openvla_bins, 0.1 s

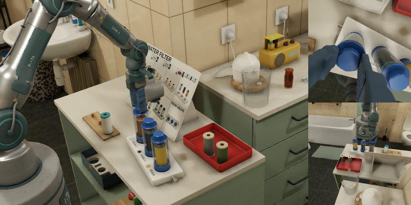R -46 23 1714, 10 86 50, 52 39 -76, 36. Base. Camera 1838, -10 -86 -50

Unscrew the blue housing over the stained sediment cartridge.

128 128 128 128 128 128 137 128 128 128
